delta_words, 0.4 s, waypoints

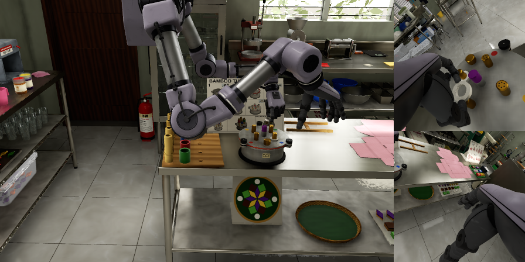R 337 392 905, 0 100 0, 84 0 55, 96, tips 15 -12 123, 26 105 124, 5 106 125, -16 106 122, -40 102 103. L 348 641 1482, 0 100 0, -15 0 99, 20, tips 15 -22 109, 23 -70 109, 5 -44 67, -12 -41 60, -27 -39 55. Base. Camera 806, 0 43 90, 100 0 0

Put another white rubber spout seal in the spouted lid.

R left 1 tipaway 0t500500500i500500500r500500500 L right 9 down 28 away 3 tipaway 0 close 15t501495499i500503499m500500498r500499499l500500499 B500500500
